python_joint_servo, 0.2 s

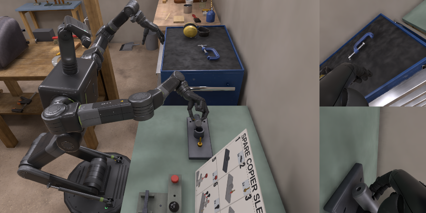R joints 102 -7 -102 59 -139 106 -136, 628 -49 875, -2 -82 -58, 100 -3 0, 24, tips 15 27 124, 24 65 126, 6 67 125, -10 40 62, -21 40 55. L joints 27 93 25 113 94 -93 25, 393 430 1058, 0 0 -100, -100 0 0, 96, tips 15 12 123, 21 -106 124, 4 -106 125, -13 -107 122, -28 -104 102. Torso joints 172. Base. Camera 520 -846 1617, -7 77 -64, 100 4 -6
right.servo_j([1.786, -0.127, -1.789, 1.035, -2.430, 1.856, -2.375])
right.gripper.move(0.024)
right.move_thumb(0.015, 0.027, 0.124)
right.move_index(0.024, 0.065, 0.126)
right.move_middle(0.006, 0.067, 0.125)
right.move_ring(-0.010, 0.040, 0.062)
right.move_little(-0.021, 0.040, 0.055)
left.servo_j([0.469, 1.621, 0.435, 1.979, 1.645, -1.625, 0.429])
left.gripper.move(0.096)
left.move_thumb(0.015, 0.012, 0.123)
left.move_index(0.021, -0.106, 0.124)
left.move_middle(0.004, -0.106, 0.125)
left.move_ring(-0.013, -0.107, 0.122)
left.move_little(-0.028, -0.104, 0.102)
torso.move(0.172)
base.move(0.000, 0.000, 0.000)

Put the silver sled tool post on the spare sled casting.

right.servo_j([1.826, -0.115, -1.767, 1.058, -2.410, 1.873, -2.388])
right.gripper.move(0.010)
right.move_thumb(0.018, 0.060, 0.110)
right.move_index(0.021, 0.047, 0.119)
right.move_middle(0.005, 0.051, 0.118)
right.move_ring(-0.010, 0.041, 0.059)
right.move_little(-0.021, 0.040, 0.054)
left.servo_j([0.471, 1.617, 0.436, 1.981, 1.644, -1.629, 0.429])
